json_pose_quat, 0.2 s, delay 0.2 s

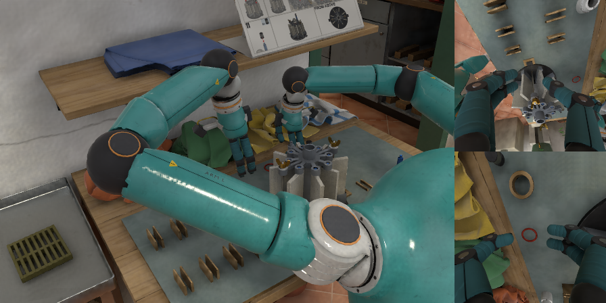R 597 -94 80, 17 0 -99, -97 17 -16, 48, tips 0 -33 129, 12 32 131, -12 32 130. L 420 168 229, -1 -17 -99, 95 -30 4, 40, tips 0 29 146, 12 -28 146, -12 -28 146. Base. Camera -257 574 753, 74 -41 -53, -51 -86 -6
{"right": {"position": [0.597, -0.094, 0.080], "rotation": [0.063, -0.640, 0.764, -0.055], "gripper": 0.048, "thumb": [0.000, -0.033, 0.129], "index": [0.012, 0.032, 0.131], "middle": [-0.012, 0.032, 0.130]}, "left": {"position": [0.420, 0.168, 0.229], "rotation": [0.066, 0.803, 0.589, -0.053], "gripper": 0.040, "thumb": [0.000, 0.029, 0.146], "index": [0.012, -0.028, 0.146], "middle": [-0.012, -0.028, 0.146]}, "base": [0.000, 0.000, 0.000]}

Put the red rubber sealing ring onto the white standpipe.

{"right": {"position": [0.610, -0.060, 0.055], "rotation": [0.065, -0.640, 0.763, -0.056], "thumb": [0.000, -0.033, 0.130]}, "left": {"position": [0.424, 0.193, 0.204], "rotation": [0.087, 0.724, 0.679, -0.083], "thumb": [0.000, 0.030, 0.145]}}
